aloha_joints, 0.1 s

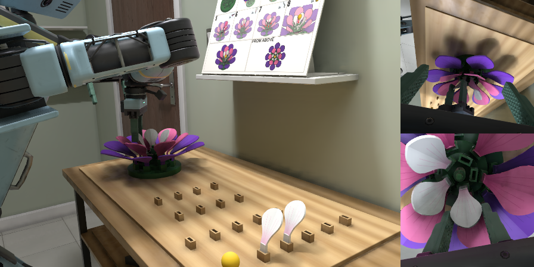R joints 130 12 -101 105 100 -78 -54, 410 15 121, -4 2 -100, -58 -81 1, 43. L joints 106 64 -59 127 108 -85 -21, 401 203 225, 2 -44 -90, 100 8 -2, 110. Torso joints 379. Base. Camera 4 -1014 351, 52 83 -21, 84 -53 -4
[1.856, 1.113, -1.028, 2.215, 1.888, -1.482, -0.364, 1.00, 2.262, 0.206, -1.769, 1.830, 1.752, -1.353, -0.936, 0.39, 0.379, 0.000, 0.000, 0.000]

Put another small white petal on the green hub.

[1.856, 1.113, -1.028, 2.215, 1.888, -1.482, -0.364, 1.00, 2.262, 0.207, -1.768, 1.830, 1.753, -1.353, -0.936, 0.48, 0.379, 0.000, 0.000, 0.000]
